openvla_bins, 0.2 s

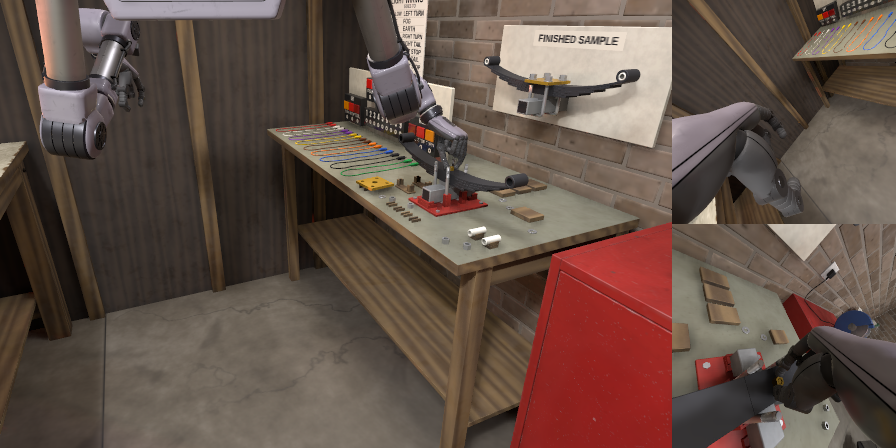R 325 -166 1268, 0 96 28, 90 12 -42, 3, tips 14 35 123, 22 59 125, 5 45 63, -12 43 56, -28 40 51. L -535 -307 1187, 1 91 42, 7 42 -91, 38, tips 15 -10 115, 24 -82 117, 5 -43 74, -11 -40 66, -27 -38 59. Base. Camera 1353, -1 -91 -41

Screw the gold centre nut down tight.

129 128 127 127 47 91 8 128 126 128 128 130 128 128 128 128 128 128 128 128 128 128 128 128 128 128 128 128 100 128 128 128 128 128 128 128 128 128 128 128 128 128 128 128 128 128 128
